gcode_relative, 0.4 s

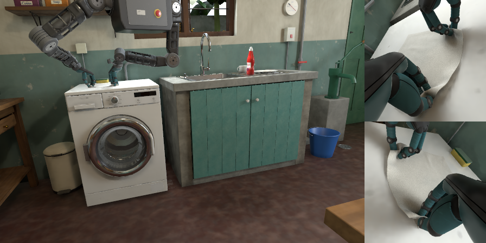R 289 114 864, -1 0 -100, 99 12 -1, 0, tips 16 41 123, 21 55 125, 4 55 125, -13 51 122. L 395 256 864, 0 0 -100, -12 99 0, 7, tips 16 -41 122, 21 -64 124, 4 -62 124, -13 -61 122. Base. Camera -1284 661 1023, 78 -56 -28, -59 -80 -5

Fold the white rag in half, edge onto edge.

T1 M100 (thumb) 0.6 6.6 -3.3
T1 M100 (index) -0.5 -3.6 -1.6
T1 M100 (middle) -0.1 -2.2 -0.7
T2 G91 G1 X-0.2 Y0.4 Z-0.1 A0.0 B0.0 C0.0 S0.0
T2 M100 (thumb) 0.6 -8.0 -2.9
T2 M100 (index) 0.3 5.7 -0.7
T2 M100 (middle) 0.1 4.7 -0.5
T2 M100 (ring) 0.0 1.6 0.0
